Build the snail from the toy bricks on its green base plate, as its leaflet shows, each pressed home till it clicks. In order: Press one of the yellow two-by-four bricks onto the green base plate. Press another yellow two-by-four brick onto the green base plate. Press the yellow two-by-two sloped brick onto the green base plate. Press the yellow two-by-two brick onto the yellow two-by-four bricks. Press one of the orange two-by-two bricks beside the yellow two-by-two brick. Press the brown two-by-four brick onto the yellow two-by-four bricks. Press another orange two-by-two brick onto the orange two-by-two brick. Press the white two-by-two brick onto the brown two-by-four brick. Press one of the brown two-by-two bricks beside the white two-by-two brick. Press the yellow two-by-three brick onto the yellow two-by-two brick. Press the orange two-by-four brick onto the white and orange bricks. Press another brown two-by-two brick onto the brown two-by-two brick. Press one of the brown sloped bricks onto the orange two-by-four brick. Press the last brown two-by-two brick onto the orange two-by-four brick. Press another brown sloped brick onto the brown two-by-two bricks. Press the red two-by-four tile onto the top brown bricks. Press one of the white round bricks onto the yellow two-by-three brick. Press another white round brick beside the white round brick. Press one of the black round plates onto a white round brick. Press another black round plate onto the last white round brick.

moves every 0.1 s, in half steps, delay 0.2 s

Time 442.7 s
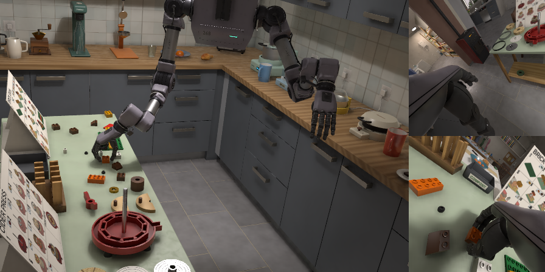C524 R417720663500600500403500475034t515522624i523570625m505572625r489540566l473537559e468654745 L612640600500600500517500599096t515512623i526395624m505394625r484394622l460398603e616633694

Rt500504500i500496500m500495500
Rt500499500m500499500
R499496502t501509498m500496498r500500499
R499472502t502525492i499490497m500489495r500500497l500501498
R498446508t504539484i499484494m500483492l500500497
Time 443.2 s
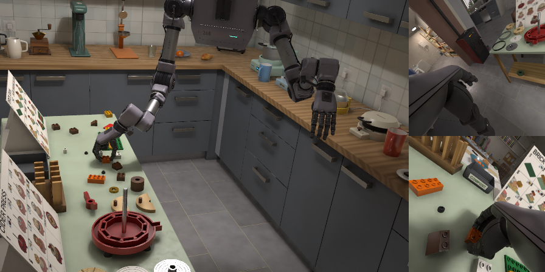C524 R417720663500600500403500475029t515522625i522567625m505567626r489540566l473537559e468654745 L612640600500600500517500599096t515512623i526395624m505394625r484394622l460398603e616633694

R497430530500498500500t504540483i498481493m500481492r500500497
R493430561500496500500i498480492m500480491r500500497l500500498
R491446585l500500498
R488468599500498500500i498480493r500500497l500500498
R488490603500496500500t506539483r500500497l500500498
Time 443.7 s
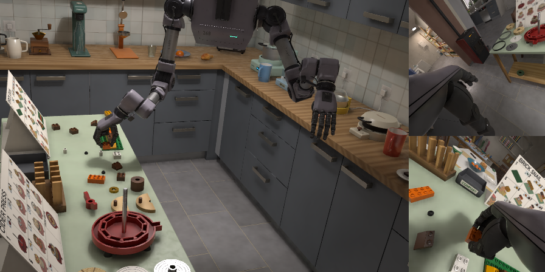C524 R416705671500600500404500473025t514526624i522566625m505566625r489540562l473537556e467656753 L612640600500600500517500599096t515512623i526395624m505394625r484394622l460398603e616633694

R486498607
R486500607r500501497l500501498
R488500603501498498500
R489500597503496499500
R489498588502496501500r500501499l500501499
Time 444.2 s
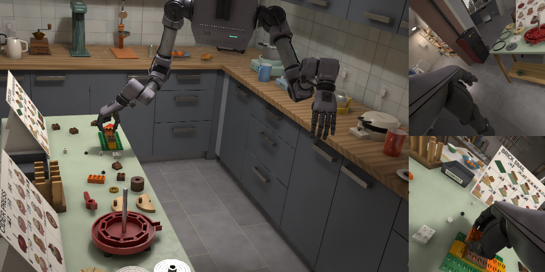C524 R413702698500600499404499471025t514526624i522566625m505566625r488541558l473538553e460654782 L612640600500600500517500599096t515512623i526395624m505394625r484394622l460398603e616632694

R493504570500498500500
R494510547
R495512525r500501499l500501499
R497510510
R499508502
